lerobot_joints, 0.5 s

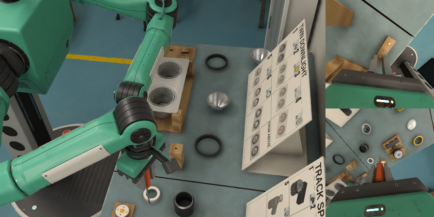R joints 106 69 -86 95 -82 107 -129, 551 -471 1063, 0 0 -100, -39 -92 0, 25. L joints 82 -8 -92 87 -98 89 -154, 445 -198 835, -1 1 -100, -94 -35 0, 15. Torso joints 554. Base. Camera 738 -957 1868, -18 65 -74, 98 19 -6
{"right_j1.pos": 105.8, "right_j2.pos": 68.9, "right_j3.pos": -86.4, "right_j4.pos": 95.4, "right_j5.pos": -82.3, "right_j6.pos": 107.5, "right_j7.pos": -128.9, "right_grip.pos": 22, "left_j1.pos": 82.1, "left_j2.pos": -8.3, "left_j3.pos": -92.4, "left_j4.pos": 87.2, "left_j5.pos": -97.6, "left_j6.pos": 88.7, "left_j7.pos": -154.0, "left_grip.pos": 14, "t1.pos": 553.7, "forward.pos": 0.0, "left.pos": 0.0, "turn_left.pos": 0.0}

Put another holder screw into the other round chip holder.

{"right_j1.pos": 105.8, "right_j2.pos": 68.8, "right_j3.pos": -86.4, "right_j4.pos": 95.4, "right_j5.pos": -82.3, "right_j6.pos": 107.5, "right_j7.pos": -128.9, "right_grip.pos": 0, "left_j1.pos": 82.0, "left_j2.pos": -8.3, "left_j3.pos": -92.7, "left_j4.pos": 87.2, "left_j5.pos": -97.9, "left_j6.pos": 88.5, "left_j7.pos": -153.9, "left_grip.pos": 11, "t1.pos": 553.7, "forward.pos": 0.0, "left.pos": 0.1, "turn_left.pos": 0.0}
